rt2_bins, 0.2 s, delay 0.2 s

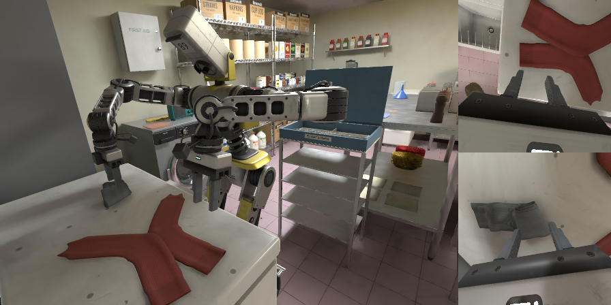R 502 -79 929, 0 -6 -100, -3 100 -6, 57. L 442 349 983, 18 1 -98, 2 -100 -1, 45. Base. Camera 717 721 1266, -66 -67 -34, -70 71 -6

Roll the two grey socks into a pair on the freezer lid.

0 128 129 110 120 127 129 130 128 128 128 128 128 128 150 128 128 128
